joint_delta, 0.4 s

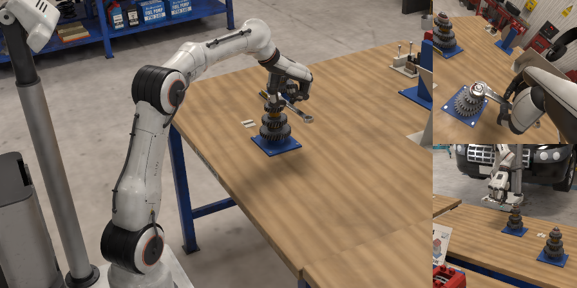R joints -33 22 76 -37 61 25, 674 349 173, -4 4 -100, 100 1 -4, 3, tips 24 49 155, 26 83 157, 9 62 97, -14 58 87, -30 56 78. Torso joints 380. Base. Camera -118 -1071 998, 31 81 -50, 91 -41 -10

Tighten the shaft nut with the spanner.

R472496504419565618497t501504498i501495497m500500500r500500500l501500500 B500500500
